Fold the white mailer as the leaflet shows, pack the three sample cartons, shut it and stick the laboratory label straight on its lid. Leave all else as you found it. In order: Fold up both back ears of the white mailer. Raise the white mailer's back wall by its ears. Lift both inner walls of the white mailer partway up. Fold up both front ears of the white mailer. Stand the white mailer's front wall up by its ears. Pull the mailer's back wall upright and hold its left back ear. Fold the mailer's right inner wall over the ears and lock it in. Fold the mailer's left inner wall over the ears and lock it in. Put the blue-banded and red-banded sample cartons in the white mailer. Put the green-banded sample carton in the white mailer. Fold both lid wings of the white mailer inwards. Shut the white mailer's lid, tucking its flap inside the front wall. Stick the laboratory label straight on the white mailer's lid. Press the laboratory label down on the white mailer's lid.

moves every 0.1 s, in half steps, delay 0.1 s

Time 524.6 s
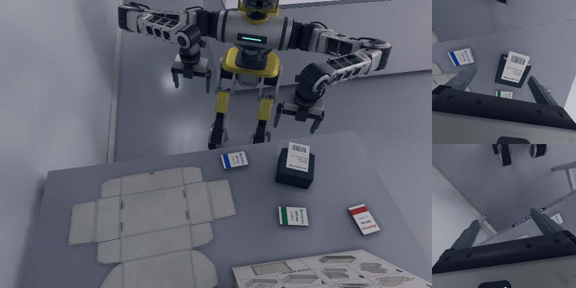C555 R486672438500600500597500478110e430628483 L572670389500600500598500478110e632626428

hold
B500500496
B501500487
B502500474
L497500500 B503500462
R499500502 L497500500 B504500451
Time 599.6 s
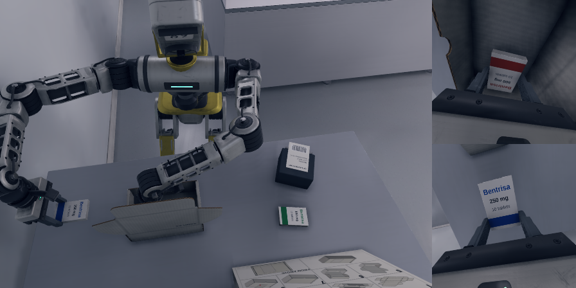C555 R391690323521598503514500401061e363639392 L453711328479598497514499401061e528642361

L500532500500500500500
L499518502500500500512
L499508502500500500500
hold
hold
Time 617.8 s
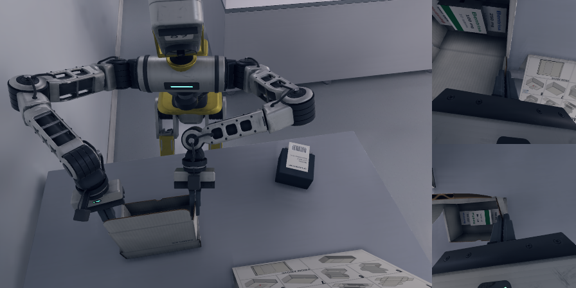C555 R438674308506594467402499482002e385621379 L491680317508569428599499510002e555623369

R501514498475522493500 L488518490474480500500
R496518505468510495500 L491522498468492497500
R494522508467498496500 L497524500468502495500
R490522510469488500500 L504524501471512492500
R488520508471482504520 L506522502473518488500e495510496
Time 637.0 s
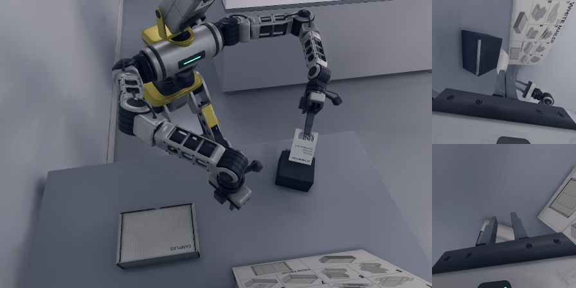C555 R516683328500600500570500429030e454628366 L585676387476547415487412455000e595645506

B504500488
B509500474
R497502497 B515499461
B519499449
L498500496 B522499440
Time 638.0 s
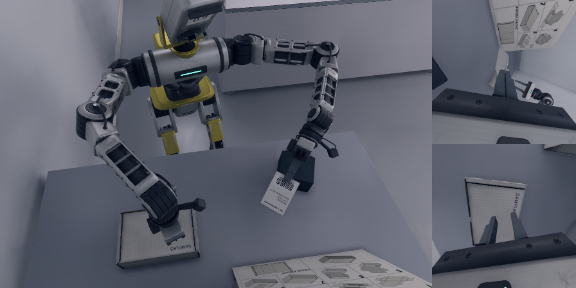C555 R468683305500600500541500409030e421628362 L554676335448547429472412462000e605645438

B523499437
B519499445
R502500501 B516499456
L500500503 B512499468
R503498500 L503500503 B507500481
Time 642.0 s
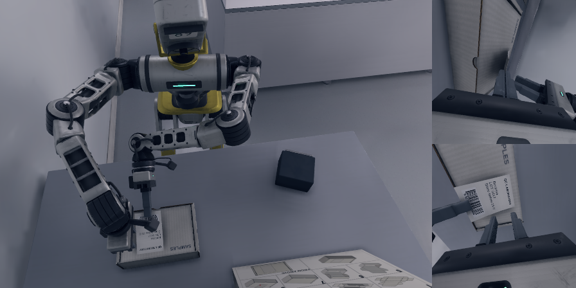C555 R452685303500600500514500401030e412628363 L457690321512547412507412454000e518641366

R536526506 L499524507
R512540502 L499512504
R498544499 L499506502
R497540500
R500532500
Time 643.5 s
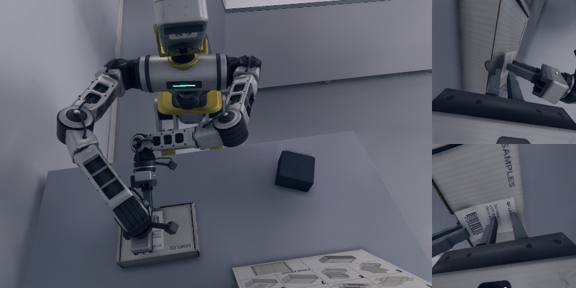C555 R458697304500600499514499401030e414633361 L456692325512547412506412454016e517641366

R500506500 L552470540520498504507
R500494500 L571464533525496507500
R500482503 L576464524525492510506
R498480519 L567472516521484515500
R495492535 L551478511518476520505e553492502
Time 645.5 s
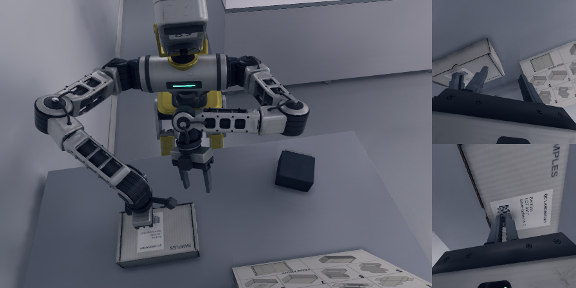C555 R456698321500600500514500401009e402627366 L495675336514586450591469472072e560634370

R492438501500500500512 L524494499506472521504
R468432505498500499500 L523492501506472521500
R440446507496500499519 L523492501506472521505
R417464510491500498500e430480544 L521492499505472519500
R407474512490500500515 L521492499505474519500
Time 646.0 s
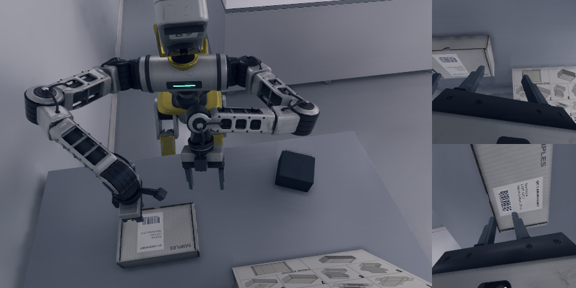C555 R444683323501600496514496401036e391621374 L502673336508590458600491499081e568636372

R406478513492500501500 L514496501503486513500
R407480512493500499514 L506500499
R405482512491500498500 L498500499500500500500
R405480512490502500515 L498500499
R409480510492500501500e447512558
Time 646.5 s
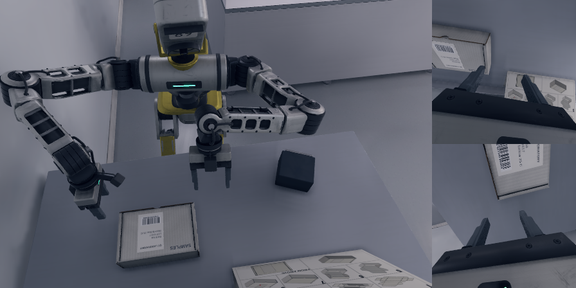C555 R420678326502599488514487402078e371623389 L504673336505591460600497506081e570637373

R419482511493500499500
R448490507
R479496503
R496498499499500502500
hold
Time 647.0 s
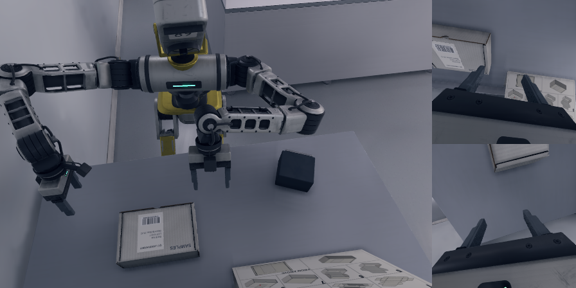C555 R406675328503599483513483402080e364626397 L504673336505591460600497506081e570637374

hold
hold
hold
hold
hold
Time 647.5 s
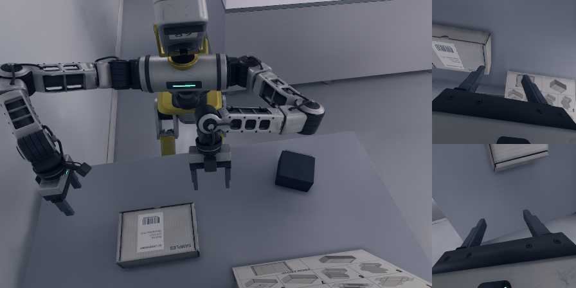C555 R406675327502598483513483402080e364626397 L504673336505591460600497506081e570637373

hold
hold
hold
hold
hold
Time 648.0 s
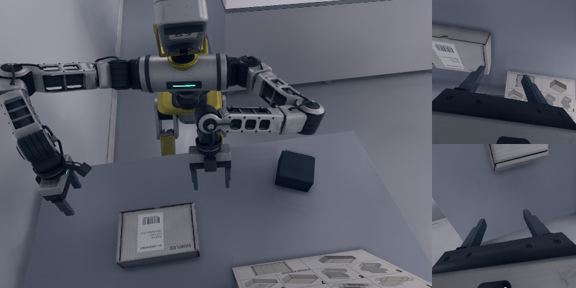C555 R406675327502598483513483402080e364626397 L504673336505591460600497506081e570637373

done
